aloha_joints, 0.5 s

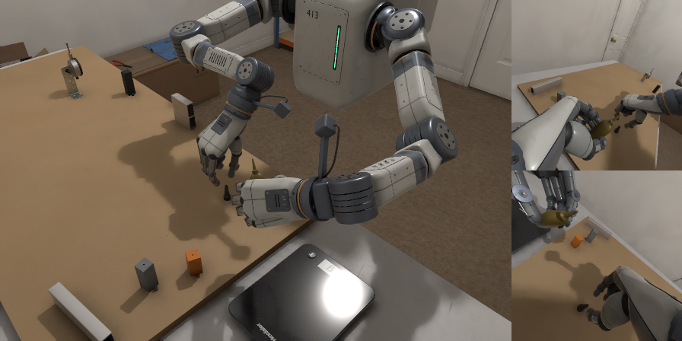R joints 77 12 -85 101 -139 94 -92, 453 49 65, 0 0 -100, 100 -4 0, 12, tips 15 28 125, 15 66 126, 6 44 75, -10 40 66, -21 39 60. L joints 56 43 -30 60 109 -91 -8, 486 194 144, -45 -64 -62, -83 56 2, 22, tips 15 -29 124, 21 -67 125, 3 -66 125, -13 -63 122, -28 -63 109. Torso joints 456. Camera 865 601 641, -52 -57 -63, -73 68 -1
[0.972, 0.754, -0.517, 1.051, 1.899, -1.590, -0.141, 0.22, 0.015, -0.029, 0.124, 0.021, -0.067, 0.125, 0.003, -0.066, 0.125, -0.013, -0.063, 0.122, -0.028, -0.063, 0.109, 1.348, 0.208, -1.491, 1.768, -2.425, 1.637, -1.603, 0.13, 0.015, 0.028, 0.125, 0.015, 0.066, 0.126, 0.006, 0.044, 0.075, -0.010, 0.040, 0.066, -0.021, 0.039, 0.060, 0.456]

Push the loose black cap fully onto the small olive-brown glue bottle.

[0.972, 0.753, -0.518, 1.051, 1.899, -1.591, -0.142, 0.07, 0.013, -0.051, 0.117, 0.021, -0.056, 0.122, 0.004, -0.059, 0.123, -0.012, -0.059, 0.120, -0.028, -0.063, 0.109, 1.301, 0.210, -1.543, 1.755, -2.480, 1.590, -1.575, 0.10, 0.015, 0.029, 0.124, 0.015, 0.065, 0.125, 0.006, 0.044, 0.074, -0.010, 0.040, 0.066, -0.021, 0.038, 0.060, 0.456]
